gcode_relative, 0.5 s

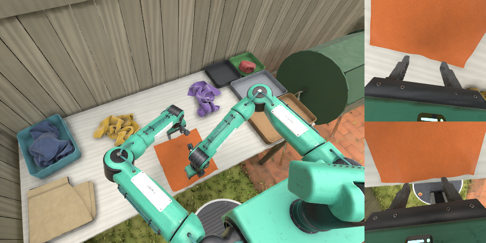R 382 107 80, 0 0 -100, 9 -100 0, 68. L 631 104 81, 0 0 -100, -9 100 0, 68. Base. Camera 144 320 1067, 47 -25 -85, -44 -90 2

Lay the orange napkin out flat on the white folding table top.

T1 G91 G1 X2.4 Y-3.9 Z-58.1 A-0.1 B0.2 C-6.5 S66.0
T2 G91 G1 X-6.5 Y-9.0 Z-57.0 A0.2 B-0.4 C-6.5 S67.3
